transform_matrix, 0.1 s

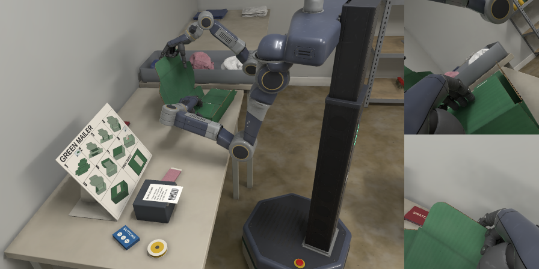R 626 17 268, 11 30 -95, 94 29 20, 72, tips 15 -13 123, 16 106 123, 6 44 74, -10 40 66, -22 39 60. L 468 92 85, 9 -56 -83, -13 82 -56, 68, tips 15 -5 125, 21 -88 125, 4 -88 125, -13 -89 122, -28 -90 109. Base. Camera -253 1123 812, 47 -69 -56, -85 -52 -8
right matrix: -0.334 0.936 0.115 0.626 0.911 0.289 0.296 0.017 0.243 0.203 -0.948 0.268; gripper: 0.072; thumb: 0.015 -0.013 0.123; index: 0.016 0.106 0.123; middle: 0.006 0.044 0.074; ring: -0.010 0.040 0.066; little: -0.022 0.039 0.060
left matrix: -0.987 -0.132 0.087 0.468 -0.158 0.815 -0.557 0.092 0.002 -0.564 -0.826 0.085; gripper: 0.068; thumb: 0.015 -0.005 0.125; index: 0.021 -0.088 0.125; middle: 0.004 -0.088 0.125; ring: -0.013 -0.089 0.122; little: -0.028 -0.090 0.109
base: 0.000 0.000 0.000

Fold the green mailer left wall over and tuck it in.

right matrix: -0.331 0.938 0.105 0.601 0.899 0.280 0.335 0.013 0.285 0.205 -0.936 0.273; gripper: 0.070; thumb: 0.015 -0.012 0.123; index: 0.015 0.102 0.124; little: -0.021 0.039 0.059
left matrix: -0.987 -0.133 0.087 0.468 -0.159 0.816 -0.555 0.092 0.003 -0.562 -0.827 0.084; gripper: 0.067; middle: 0.004 -0.086 0.124
base: 0.000 0.000 -0.001
